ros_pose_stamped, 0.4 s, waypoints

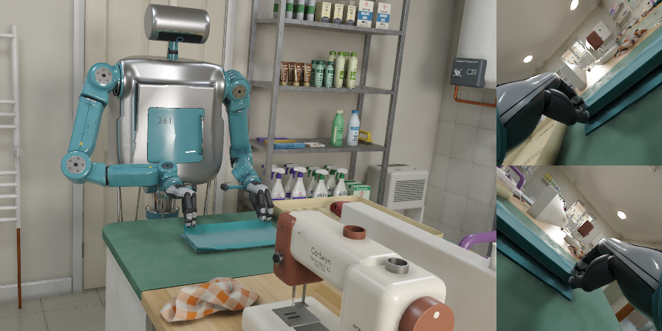R 432 -43 906, 57 0 -82, 82 1 57, 1, tips 15 34 125, 20 50 125, 5 50 125. L 430 203 903, 57 1 -82, -82 -1 -57, 0, tips 14 -35 125, 20 -50 125, 3 -50 126. Base. Camera 1829 -558 1417, -88 43 -21, 43 90 7
right_pose: {position: {x: 0.4321, y: -0.0429, z: 0.9056}, orientation: {x: 0.669, y: 0.680, z: 0.211, w: 0.213}}
right_gripper: {position: 0.0008}
right_thumb: {thumb_x: 0.0151, thumb_y: 0.0339, thumb_z: 0.1245}
right_index: {index_x: 0.0205, index_y: 0.0495, index_z: 0.1253}
right_middle: {middle_x: 0.0046, middle_y: 0.0499, middle_z: 0.1249}
left_pose: {position: {x: 0.4296, y: 0.2034, z: 0.9031}, orientation: {x: -0.680, y: 0.669, z: -0.212, w: 0.213}}
left_gripper: {position: 0.0002}
left_thumb: {thumb_x: 0.0144, thumb_y: -0.0348, thumb_z: 0.1247}
left_index: {index_x: 0.0199, index_y: -0.0500, index_z: 0.1254}
left_middle: {middle_x: 0.0031, middle_y: -0.0500, middle_z: 0.1260}
base: {forward: 0.0000, left: 0.0000, turn_left: 0.000}

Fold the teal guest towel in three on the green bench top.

right_pose: {position: {x: 0.4276, y: -0.0430, z: 0.9009}, orientation: {x: 0.668, y: 0.676, z: 0.223, w: 0.219}}
right_gripper: {position: 0.0000}
right_thumb: {thumb_x: 0.0169, thumb_y: 0.0525, thumb_z: 0.1181}
right_index: {index_x: 0.0197, index_y: 0.0389, index_z: 0.1208}
right_middle: {middle_x: 0.0048, middle_y: 0.0453, middle_z: 0.1224}
left_pose: {position: {x: 0.4258, y: 0.2026, z: 0.9003}, orientation: {x: -0.677, y: 0.667, z: -0.217, w: 0.224}}
left_gripper: {position: 0.0000}
left_thumb: {thumb_x: 0.0166, thumb_y: -0.0532, thumb_z: 0.1186}
left_index: {index_x: 0.0203, index_y: -0.0386, index_z: 0.1204}
left_middle: {middle_x: 0.0047, middle_y: -0.0437, middle_z: 0.1223}
base: {forward: 0.0000, left: 0.0002, turn_left: 0.000}
